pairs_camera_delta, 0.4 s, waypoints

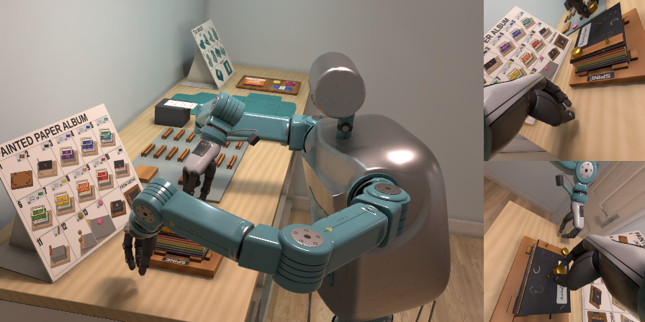R -103 89 1415, -8 93 36, -61 24 -75, 9, tips 15 31 124, 15 64 125, 7 45 63. L -212 217 1267, -9 93 36, 50 35 -79, 10, tips 15 -34 125, 21 -59 125, 4 -59 125. Base. Camera 717, 9 -93 -35

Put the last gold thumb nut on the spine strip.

R: position x=+8 y=+32 z=-56 rotation rx=+0.3 ry=-10.1 rz=-3.9 grip=-9 thumb thumb_x=+2 thumb_y=+16 thumb_z=-6 index index_x=+3 index_y=-17 index_z=-6 middle middle_x=+0 middle_y=+0 middle_z=+1 | L: position x=+0 y=+0 z=+0 grip=+1 thumb thumb_x=+0 thumb_y=+1 thumb_z=+0 index index_x=+0 index_y=+0 index_z=+0 middle middle_x=+0 middle_y=+0 middle_z=+0
